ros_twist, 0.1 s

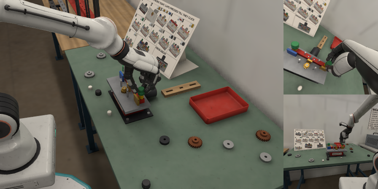R 531 94 139, 0 1 -100, 99 14 0, 16, tips 22 46 176, 35 82 179, 9 84 178, -14 61 79, -31 60 72. Base. Camera 358 -676 755, 17 75 -64, 98 -22 0

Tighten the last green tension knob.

twist: {linear: {x: -0.006, y: 0.000, z: 0.000}, angular: {x: -0.01, y: 0.01, z: -0.47}}
gripper: {position: 0.001}
thumb: {thumb_x: 0.000, thumb_y: 0.000, thumb_z: 0.000}
index: {index_x: 0.000, index_y: 0.000, index_z: 0.000}
middle: {middle_x: 0.000, middle_y: 0.000, middle_z: 0.000}
ring: {ring_x: 0.000, ring_y: 0.000, ring_z: 0.000}
little: {little_x: 0.000, little_y: 0.000, little_z: 0.000}
cmd_vel: {linear: {x: 0.000, y: 0.000}, angular: {z: 0.00}}
